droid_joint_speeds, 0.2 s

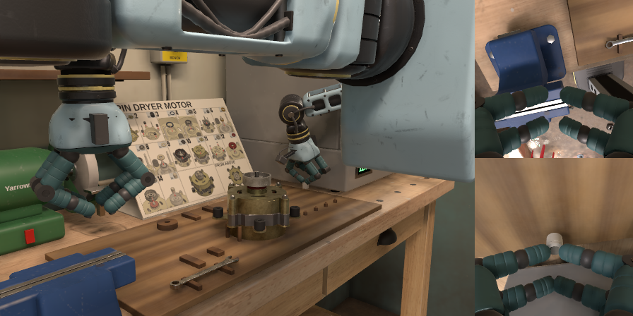R joints 77 57 -95 86 -112 88 -137, 492 -410 39, -7 -35 -94, 98 -19 0, 7, tips 19 -10 109, 19 12 110, -19 6 107, -19 -6 107. L joints 94 100 -91 140 -88 92 -65, 305 338 163, 0 0 -100, -25 -97 0, 10, tips 19 13 109, 19 -13 109, -19 -13 109, -19 13 109. Torso joints 765. Base. Camera -135 573 318, 67 -72 -18, -74 -68 0

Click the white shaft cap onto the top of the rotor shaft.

[0.16, -0.02, 0.10, 0.49, 0.10, 0.39, 0.39, 1.00, 0.000, 0.000, 0.000, 0.000, -0.009, -0.002, 0.000, -0.006, -0.003, 0.000, 0.006, -0.003, 0.00, 0.00, 0.00, 0.00, 0.00, 0.00, 0.00, 0.92, 0.000, 0.000, 0.000, 0.000, 0.000, 0.000, 0.000, 0.000, 0.000, 0.000, 0.000, 0.000, 0.000, 0.000, 0.000, 0.00]
